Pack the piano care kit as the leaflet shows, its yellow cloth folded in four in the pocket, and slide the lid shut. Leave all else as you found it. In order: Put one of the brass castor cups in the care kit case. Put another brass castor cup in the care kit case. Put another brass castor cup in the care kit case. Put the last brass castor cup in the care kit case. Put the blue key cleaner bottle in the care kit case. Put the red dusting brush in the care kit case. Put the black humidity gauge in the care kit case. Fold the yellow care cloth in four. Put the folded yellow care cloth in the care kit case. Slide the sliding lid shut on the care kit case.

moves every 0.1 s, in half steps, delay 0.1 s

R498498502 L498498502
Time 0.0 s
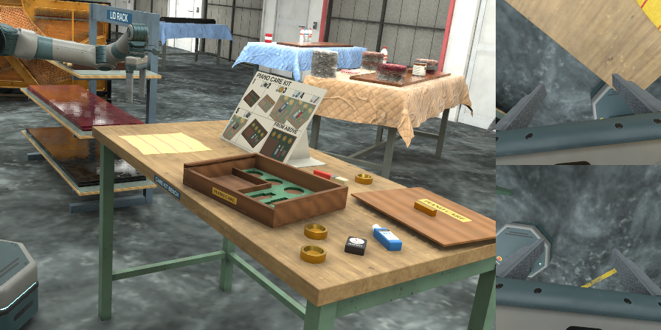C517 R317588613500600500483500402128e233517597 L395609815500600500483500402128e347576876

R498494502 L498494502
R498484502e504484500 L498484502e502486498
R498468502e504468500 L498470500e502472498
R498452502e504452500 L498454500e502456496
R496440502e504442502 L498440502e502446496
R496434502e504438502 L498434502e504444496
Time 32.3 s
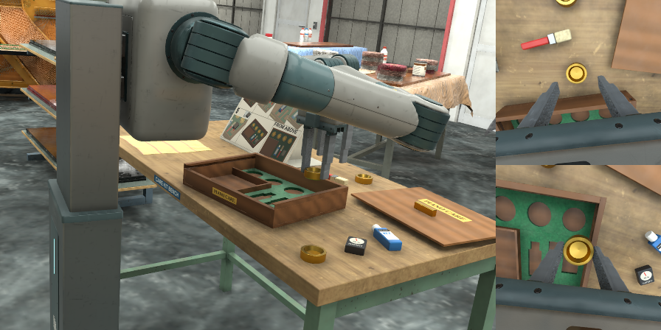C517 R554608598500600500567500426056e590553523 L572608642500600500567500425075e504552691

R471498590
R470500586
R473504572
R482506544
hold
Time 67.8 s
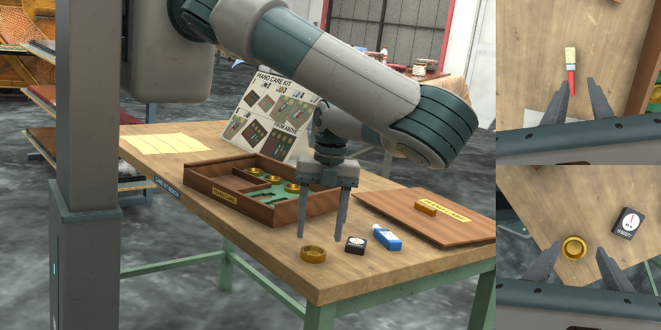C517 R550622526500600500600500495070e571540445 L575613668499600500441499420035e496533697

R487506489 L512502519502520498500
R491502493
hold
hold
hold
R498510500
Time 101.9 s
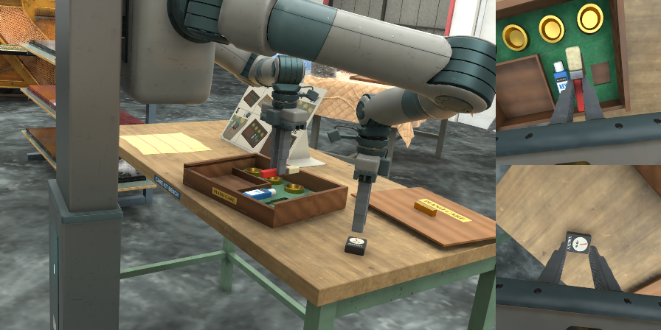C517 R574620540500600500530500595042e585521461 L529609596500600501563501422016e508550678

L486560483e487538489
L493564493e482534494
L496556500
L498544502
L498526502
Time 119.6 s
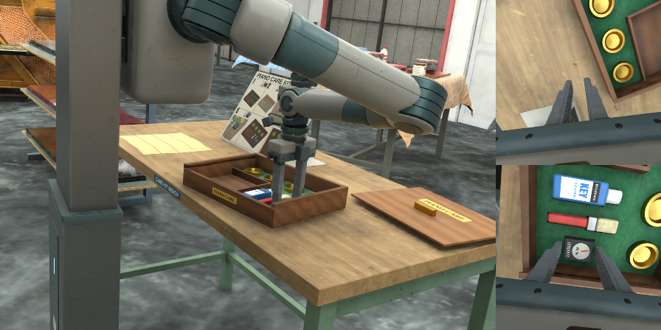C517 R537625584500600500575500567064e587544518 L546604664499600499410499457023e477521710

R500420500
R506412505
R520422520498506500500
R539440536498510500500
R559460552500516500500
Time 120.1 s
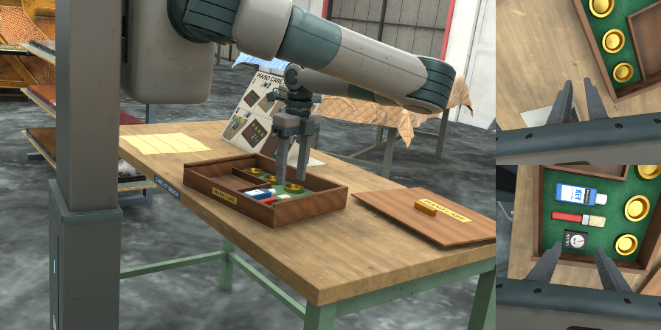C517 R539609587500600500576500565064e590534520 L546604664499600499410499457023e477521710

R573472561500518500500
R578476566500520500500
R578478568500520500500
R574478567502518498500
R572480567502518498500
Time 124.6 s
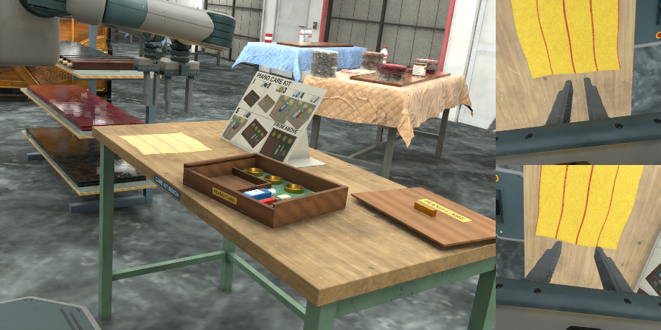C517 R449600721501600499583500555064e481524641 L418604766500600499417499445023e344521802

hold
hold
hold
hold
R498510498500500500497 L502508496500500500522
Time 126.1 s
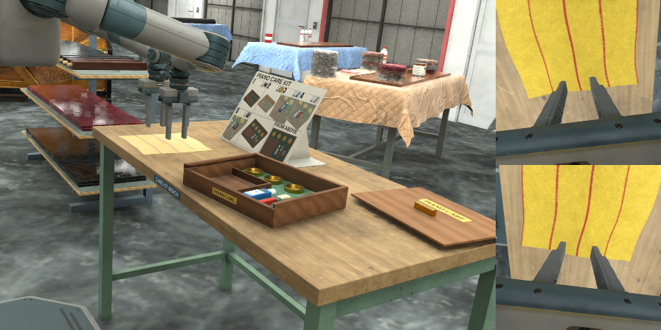C517 R449624720500600499585501552049e477538641 L424624762500600500415500448045e350532798

R500542498e492518501 L500538498
R500524496 L500522498
hold
hold
R498498498 L500498496
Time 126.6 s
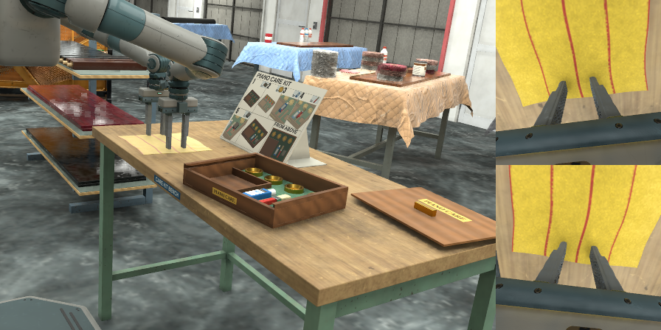C517 R449631720501600500586500551046e475542642 L424631763500600500414500448045e351536796

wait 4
L500496496
hold
hold
R500500498 L500498498
R500502498 L500502498
R498504498 L500504498
R498506496 L500506498
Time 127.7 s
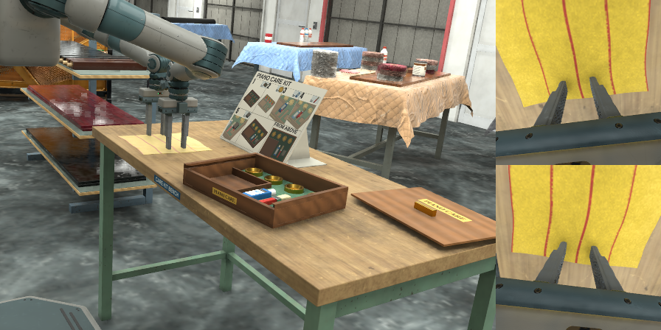C517 R449631720501600500586500551046e475542642 L425631762500600500414500448045e351536796

R498506496 L498506498
R500506496 L498506498
R500506498 L498506496
R500506498 L500504496
R498504498 L500504498
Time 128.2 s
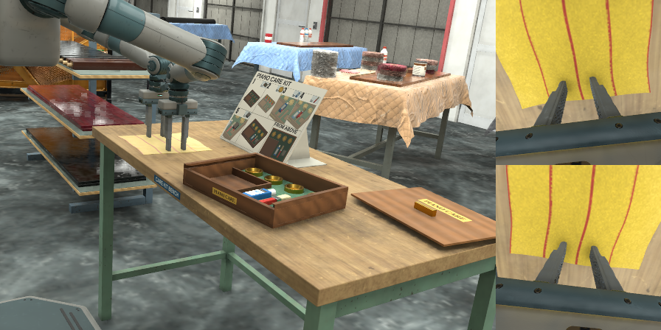C517 R449633720501600500586500551046e475543642 L425633762500600500415500448045e352537796

hold
hold
R500504498500500500497 L498504498500500500497
L498504498500500500497
R498504498500500500497 L498504498500500500497
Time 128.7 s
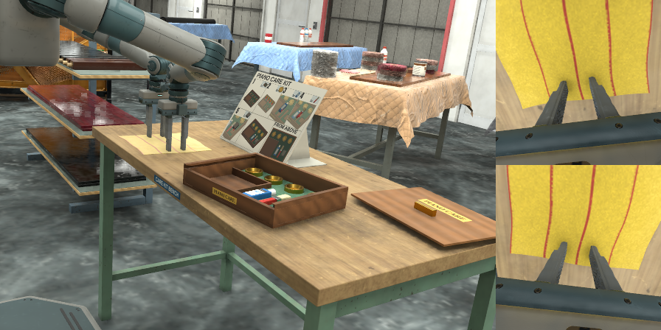C517 R449633720500600499586500551043e475543642 L425633762500600500415500448042e352537796

R498504498502500500497
R498504496502500500497 L498504498500500500497
R500504496500500500497
R500504496500500500497 L498502498500500500497
R500504498500500500497
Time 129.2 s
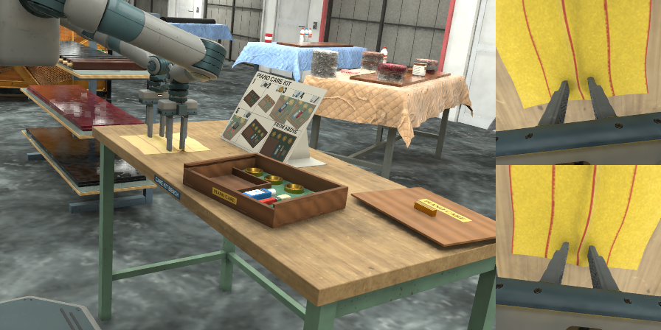C517 R449633720500600500586500551036e475543642 L425633762500600500415500448034e352537796

R500504498500500500497 L498504498500500500497
R500504498500500500497
R500504496500500500497 L498504498500500500497
R500504496500500500497
R498504496500500500497 L498502498500500500497
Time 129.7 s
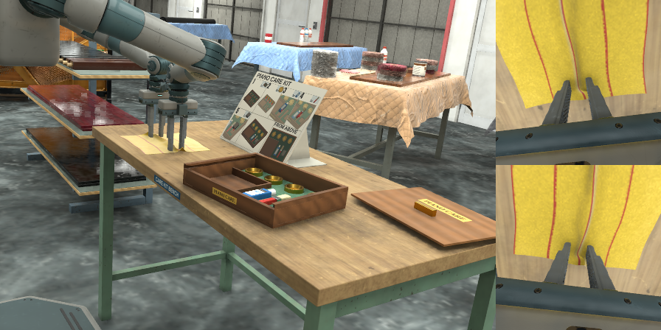C517 R449633720500600500586500551030e475543642 L425633762500600500415500448029e352537796

R498506496500500500497 L498504498
R498504496500498500497 L498504498500500500497
R498504496500498500497
R500504496500500500497 L498504498500500500497
R500506496500500500497
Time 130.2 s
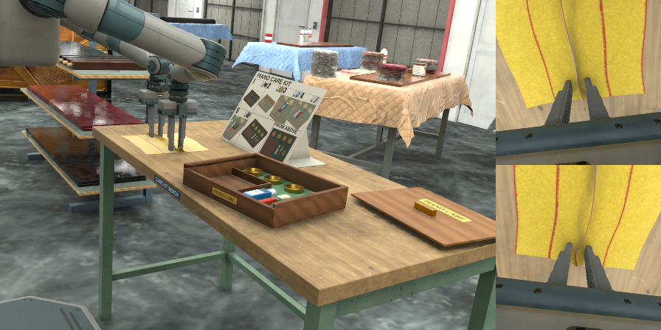C517 R449633720500600500586500552025e475543642 L425633762500600500415500448024e352537796

R500504496500500500497 L498502498500500500497
R500504496500500500497 L498504498
R500506496500500500497 L498504498500500500497
R500504496500500500497
R500504496500500500497 L498504498500500500497
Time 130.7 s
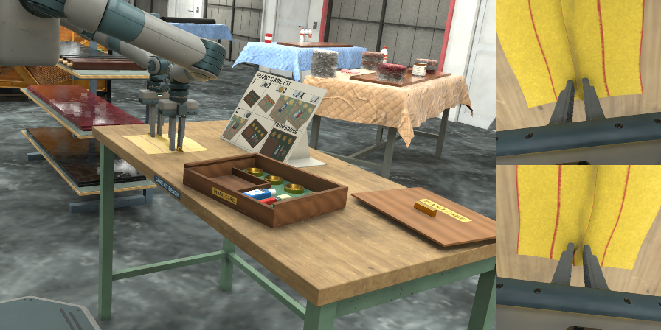C517 R449633720500600500586500552018e475543642 L425633762500600500414500448017e352537796

R498504496500500500497
R498506496500500500497 L498504498500500500497
hold
R500504496500500500497 L498502498500500500497
L498504498
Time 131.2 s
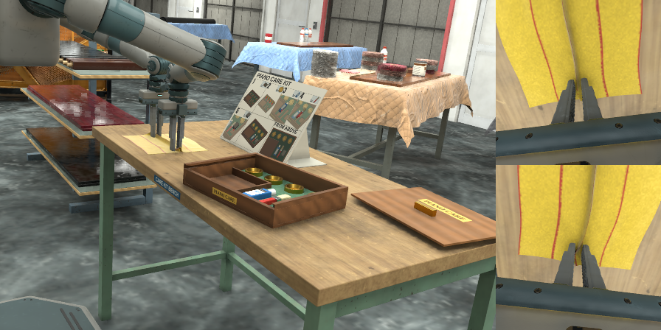C517 R449633720500600500586500552012e475543642 L425633762501600500414501448010e352537796

R500504498500500500497 L498504498500500500497
hold
R500506496500500500497 L498504498500500500497
hold
R500504496
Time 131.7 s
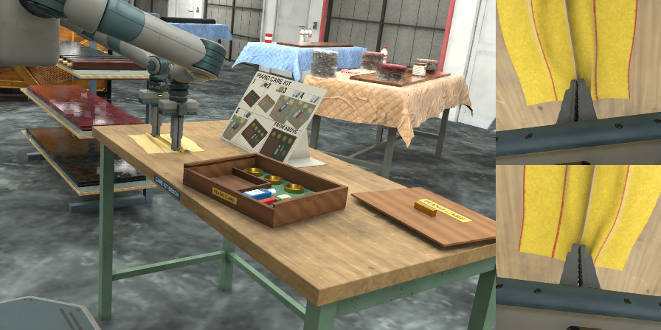C517 R449633720500600500586500552003e474543642 L425633762501600500414501448003e352537796

hold
R500504496500500500497
L498504498500500500506
R498506496
R498506496500500500506
hold
R500504496
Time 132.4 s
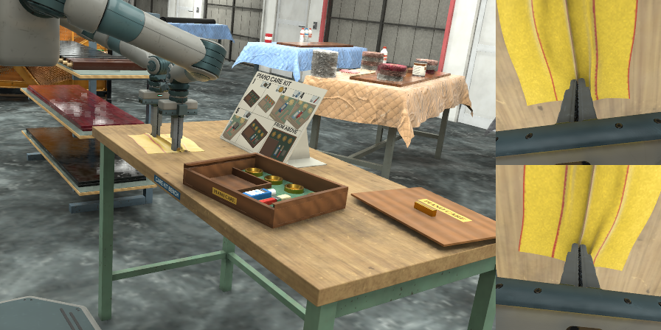C517 R449633720500600500586500552003e475543642 L425633762501600500414501448003e352537796

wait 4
R498506496
hold
hold
R500504496
hold
hold
R498502496500500500492 L500500498500500500492
R498496496 L500494498
R498490496 L500488498
R498482498 L498478500
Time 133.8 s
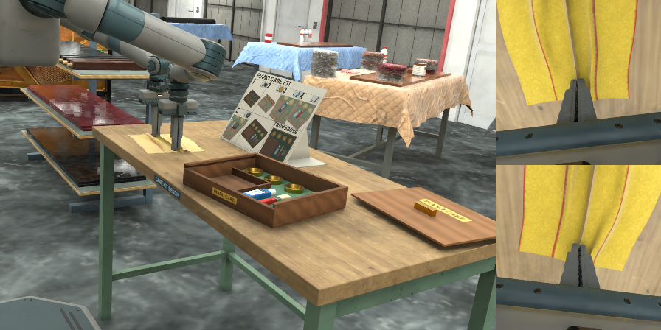C517 R449633720500600500586500552003e475543642 L425633762501600500414501448002e352537796

R498470498 L498470500
R498464498 L498464498
R498458496 L498460498
R500456496 L498458498
R500454496 L498456498
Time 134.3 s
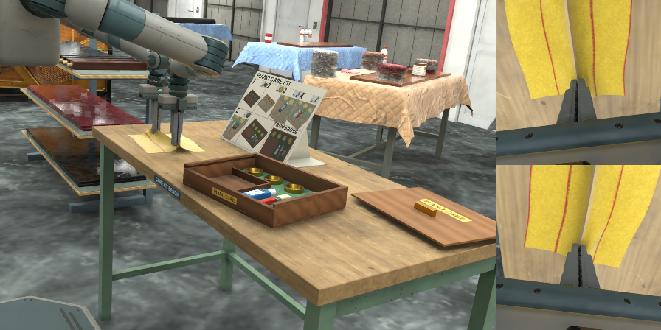C517 R449627720500600500586500552003e476540641 L425627762501600500414501448002e351534797

R500454496 L498454498
R500454496 L498454498
R500454496 L500454498
R500456496 L498456498
R500458496 L498458498
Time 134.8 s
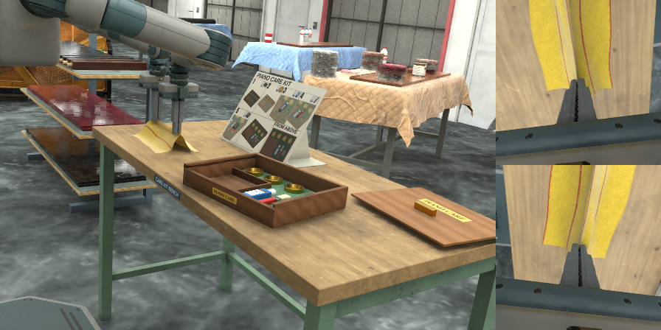C517 R449618720500600500586500552003e478535641 L425617762501600500415501448002e350530798

R500456498 L498456500
R500456498 L500456500
R500456498e506470505 L502456500
R504460500 L504460500
R510462503 L508462503e514476499
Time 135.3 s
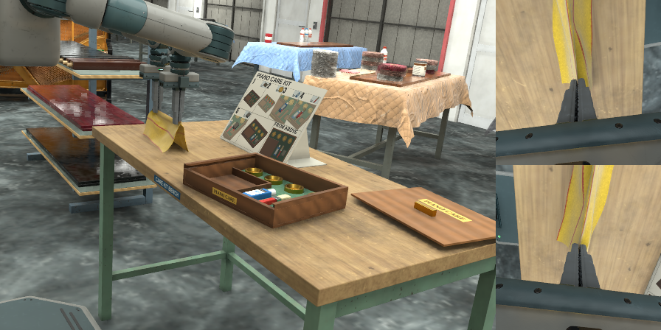C517 R449608720500600500586500552003e479530641 L425608762501600500414501448002e350525799

R514466505 L512468505
R519470510 L517470510
R521476510 L521476510
R519480510 L519480510
R515482507 L515484507
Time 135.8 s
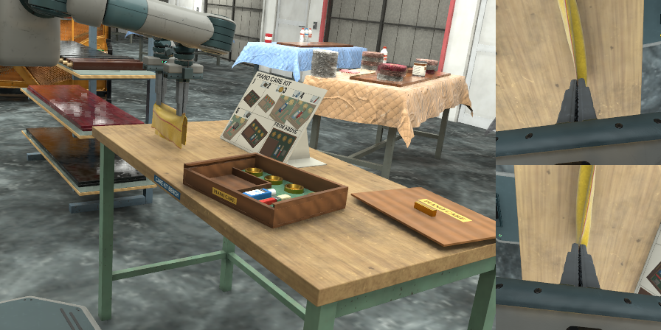C517 R452602722500600500586500552003e480525642 L428602764501600500414500448002e351521800

hold
R504492498 L504494500
hold
hold
hold
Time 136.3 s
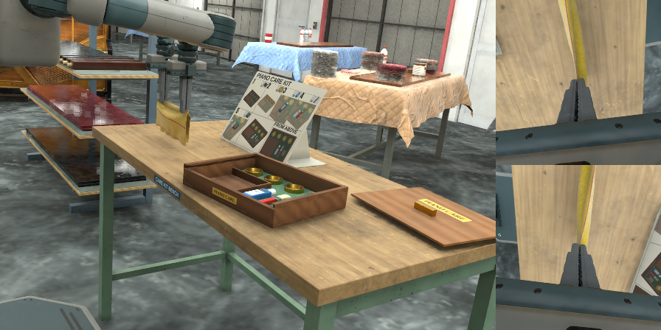C517 R454599723500600500586500552003e480524642 L430600766501600500414500448002e353520799

hold
hold
hold
hold
hold
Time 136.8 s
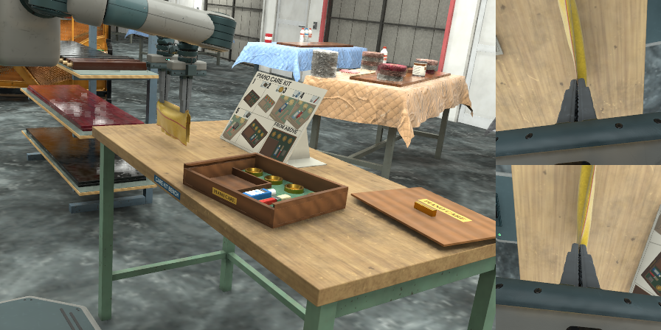C517 R455599723500600500586500552003e480524642 L430600766501600500414501448002e353520799

hold
hold
hold
hold
hold
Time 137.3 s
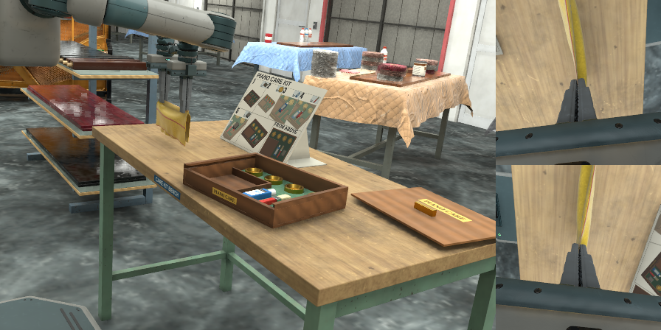C517 R455599723500600500586500552003e480524642 L430600766501600500414501448002e353520799

hold
hold
hold
R508500503 L508498503
R517500508 L515498507
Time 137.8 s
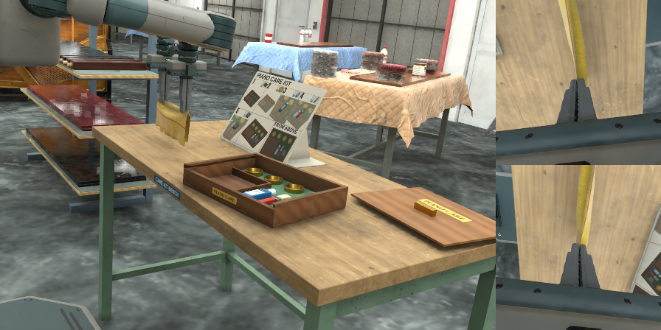C517 R455599723500600500586500552003e480524642 L430600766501600500414501448002e353520799

R527500513 L525498512
R531500515 L531498515
R531500515 L531498515
R527502513 L527498513
R519504508 L517500510
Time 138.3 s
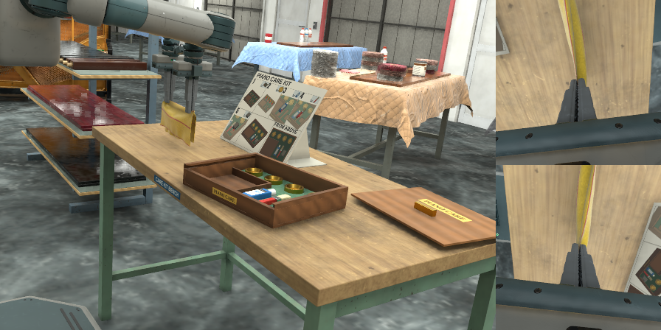C517 R459600726500600500586500552003e479524644 L435600768500600500414500448002e356520798

R512508505 L510504505
R502512500 L504510502
R496516496 L498516498
R491518491502500496500 L491518493502500496500
R487520487505500492500 L485518489505500494500
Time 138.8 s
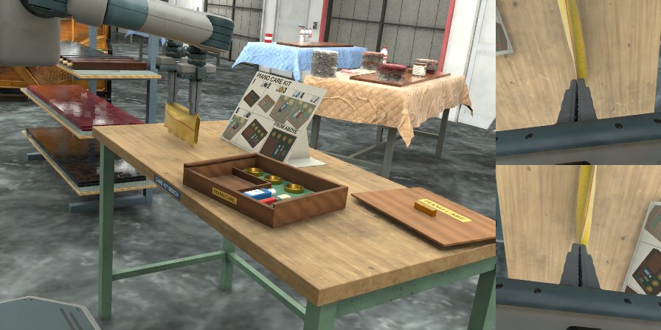C517 R462602728500600500586500552003e479525645 L438602770501600500415500448002e358522797

R479520484507500489500 L479520486507500489500
R475522484507500487500 L475522484507500487500
R471524483509500485500 L471526483509500485500
R472526481510500483500e501510494 L469528483512500483500
R470526479512500481500 L467530483512500481500
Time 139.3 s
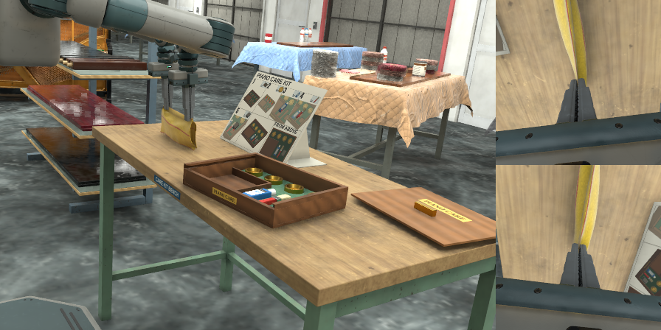C517 R458607726508600505585491552003e479528642 L434607768508600505415510448002e352525799

R470526477512500479500 L468530481512500479500e459520508
R468526477512500479500 L468526481512500479500
R466528479510500479500 L466526479512500481500
R466528479510500481500 L466526481512500481500
R466528479510500479500 L466526481512500479500
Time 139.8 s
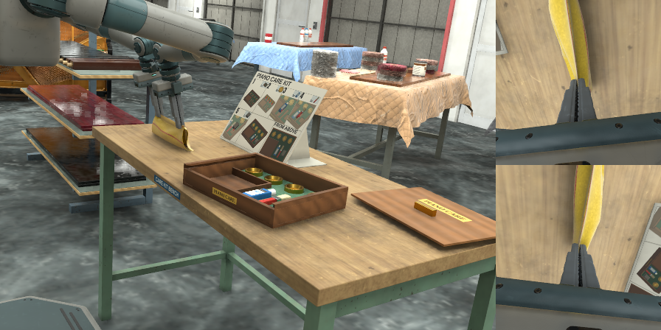C517 R452613722523596513582473550003e479531641 L427614764523596513418527450002e343529801

R466528479512500479500 L466526481512500477500
R466528479512500475500 L466526479514500477500
R466526479514500475500 L466526479514500475500
R466524479514500475500 L468524477514500475500
R468524479514500477500 L470524477514500477500
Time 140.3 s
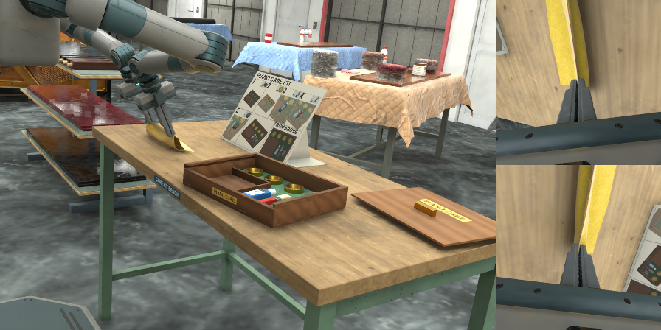C517 R445619718537591521577458547003e475539644 L421619761537591521423542453002e334538800

R468524479512500477500 L470522479514500477500
R470522479512500479500 L472520481512500479500
R470520479512500479500 L472518481512500479500
R472518481510500481500e472534521 L473516483512500481500
R473516483510500483500e472530521 L475516484510500483500
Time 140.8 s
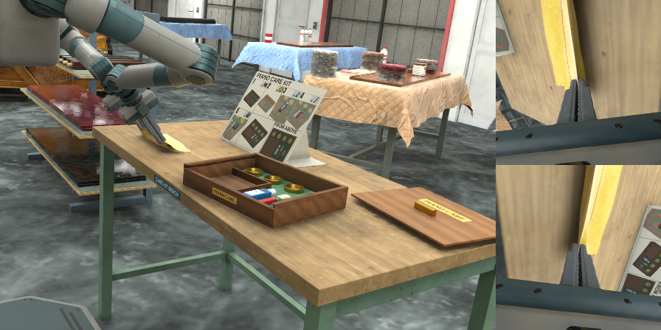C517 R438625714551581529569441542003e469549647 L414624756551581529431559458002e325548798

R479512488507502487500 L477514486507500487500
R483510488507502489500 L481510488507500489500
R487506491505500490500 L487506491507500491500
R491504491 L491502493505500492500
R497500494502500496500 L495500493
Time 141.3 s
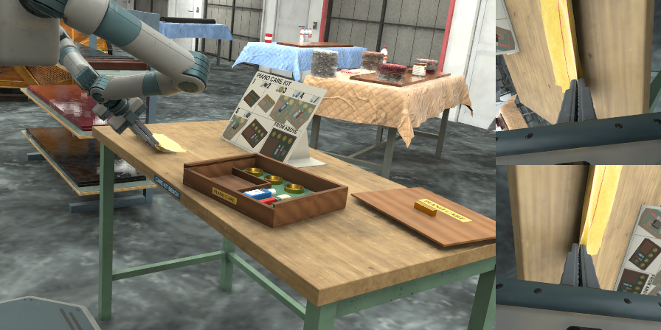C517 R433628712560572534561431538003e464555651 L409628754560572534439570462002e320554795

R498500496
hold
hold
hold
R500498496500500500514 L498498498500500500515
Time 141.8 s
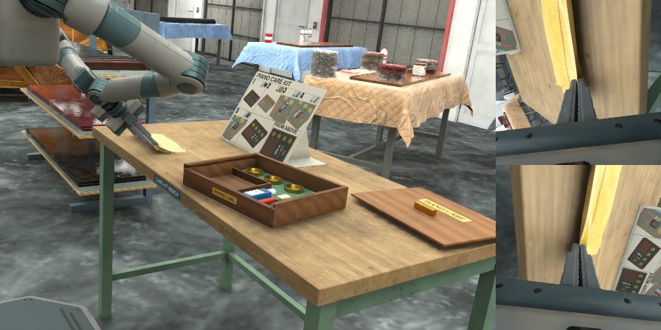C517 R433629711562571535560429537003e463556651 L409628753562571535440571463002e319555794

R500498496500500500511 L498498498500500500511
hold
R498498498
hold
hold
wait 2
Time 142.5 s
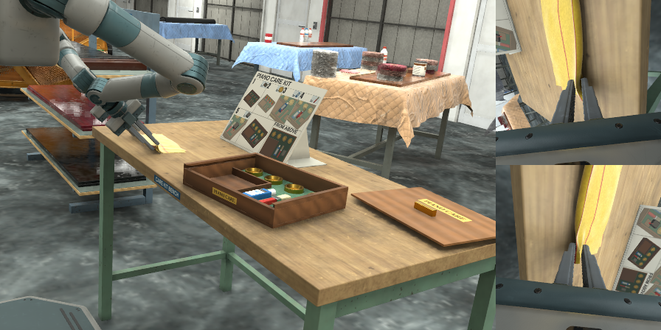C517 R433628711561571535560429537014e463556651 L409628753562571535440571463013e319555794

R491494491 L495496493e508498499
R481488484 L489494491
R470480479 L483490486
R466472479 L477486486
R466462481500502500500 L473482483
R471456485500504502500 L473478483
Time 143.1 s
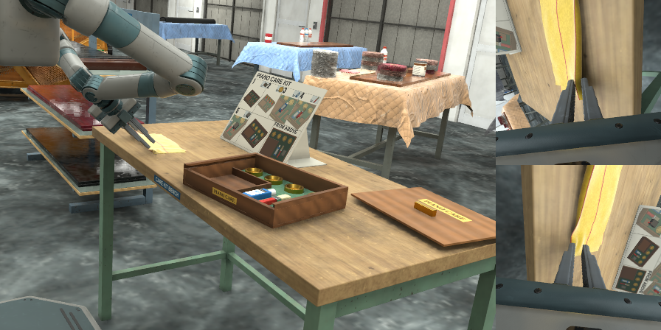C517 R429626709561571535560429537014e462557652 L407627752562571535440571463013e318555795

R482462494501512506500 L473472483
R494474501503520510500e495500506 L477468488
R501484508505526513500e497492512 L479468492500500502500
R503490510505528515500e500478518 L482472496500498504500
R503490512505528515500e504468522 L485478505497498508500
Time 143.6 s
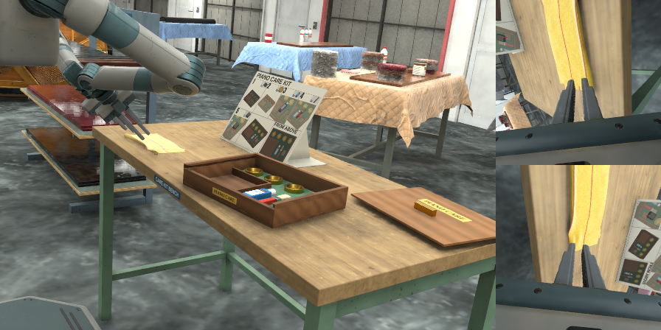C517 R425619708561574530567432530014e460557654 L401621749562571535440571463013e315554795

R503490514504526516500e506464523 L487482509495500510500
R505490515504526516500e506460523 L488484517493500513500
R505490513504526516500e506460521 L488488517493500513500
R505490513505526515500e508458519 L488488519493498513500
R505490513505526515500e508458519 L488490517493498513500
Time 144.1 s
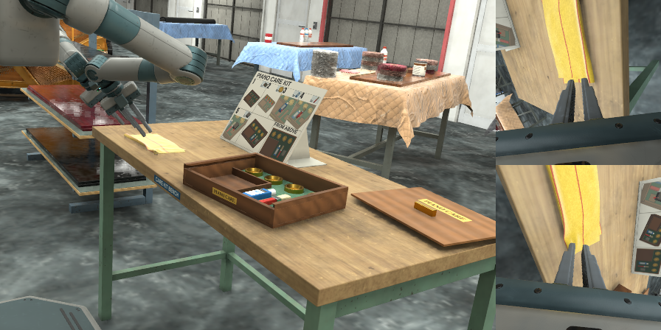C517 R426617711557580520579440513014e461549659 L398618752556576532435564460013e314548798

R505490513504528516500e506456519 L488486519493500513500
R505488515504528516500e509456515 L488486519491500513500
R503488514504528516500e507456515 L488488519491500515500
R503490514505526515500e507458513 L490490519493500515500
R503490514505526515500e505472507 L490490517493500513500
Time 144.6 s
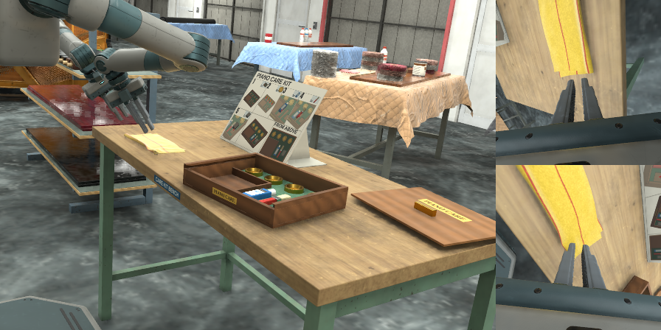C517 R427616715551585512586450494014e463540663 L395616757548584527429555456013e311539801

R503490514505526515500e506488499 L488488519493498513500
R501490514504526516500 L486488519493498513500
R503490512504526516500 L486488519493498513500
R503490514504528516500 L488488521493500513500
R503490514505528515500 L488488521491500513500
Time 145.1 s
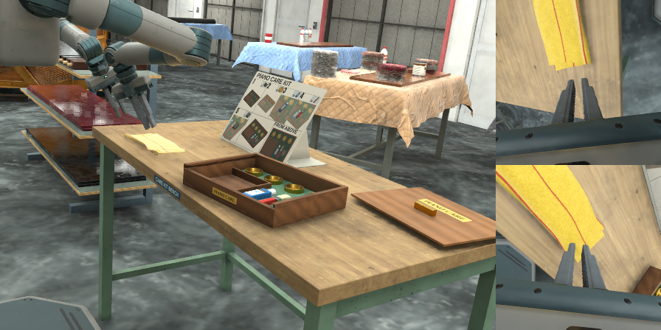C517 R427614718542590505588460475014e464537663 L393614761538589523424545452013e309532803

R501490514505526515500 L488486519491500515500
R503490514505526515500 L488486519493500515500
R502490516505526515500 L488486519493500513500
R504490516505526515500 L488486519493498513500
R502492516505528515500 L488486519493498513500
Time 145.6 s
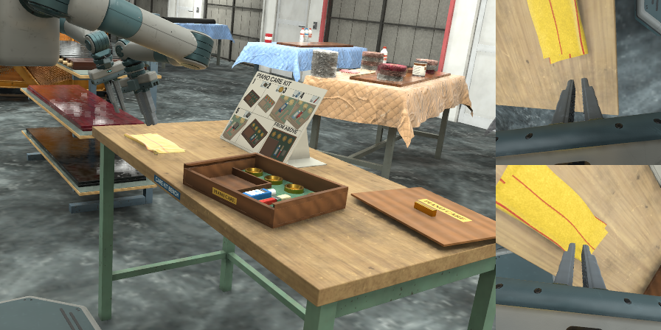C517 R428612722532595500585471456014e465539661 L390611766529594517420533450013e306526804

R500490516505528515500 L488486519493500513500
R500490516504528516500 L488488519493500513500
R500490516505526515500 L486486519493500513500
R502490516505526515500 L486486519493498515500
R502490516505526515500 L486484519493498515500e504478504
